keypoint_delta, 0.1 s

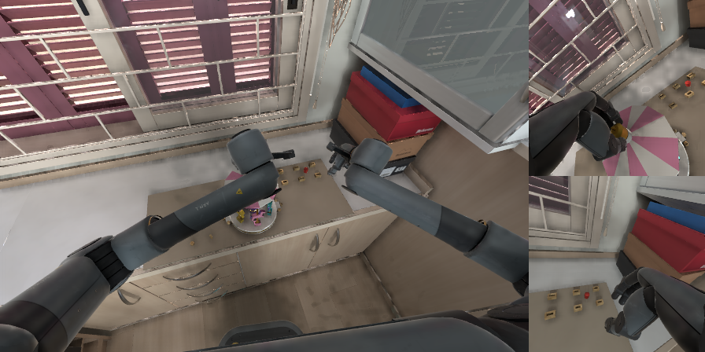R 233 546 487, -28 95 14, 44 0 90, 34, tips 16 22 124, 26 72 125, 6 72 124, -13 40 66. L -42 487 409, 1 100 0, 29 0 -96, 20, tips 16 -29 123, 25 -67 124, 6 -65 124, -13 -42 57. Base. Camera 731, 0 78 63, 100 0 0

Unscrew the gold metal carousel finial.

R500501501499499495503499504t500500500i500500500m500500500r500500500 L502500500498500517498500485t502491498i500505499m500503499r500500500 B500500500
